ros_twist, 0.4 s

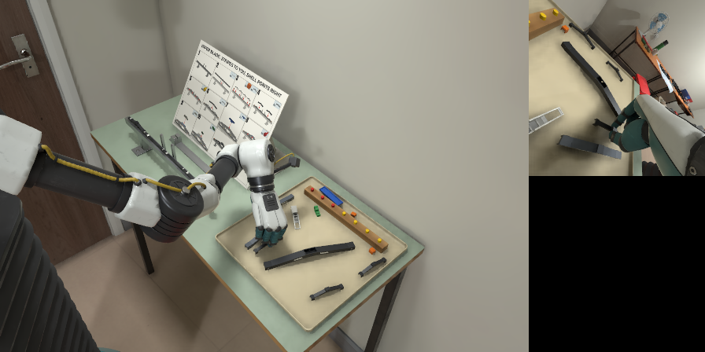R 164 -646 35, -8 19 -98, -93 -37 1, 0, tips 14 38 124, 16 55 126, 7 44 71, -10 41 63, -21 40 57. Base. Camera -538 -566 916, 73 -7 -68, -10 -99 0

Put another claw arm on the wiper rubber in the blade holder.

twist: {linear: {x: 0.068, y: 0.053, z: 0.106}, angular: {x: 0.07, y: -0.21, z: 0.15}}
gripper: {position: 0.000}
thumb: {thumb_x: 0.000, thumb_y: 0.000, thumb_z: 0.000}
index: {index_x: 0.000, index_y: 0.000, index_z: 0.000}
middle: {middle_x: 0.000, middle_y: 0.000, middle_z: -0.008}
ring: {ring_x: 0.000, ring_y: 0.000, ring_z: -0.006}
little: {little_x: -0.001, little_y: 0.001, little_z: -0.006}
cmd_vel: {linear: {x: 0.000, y: 0.000}, angular: {z: 0.000}}
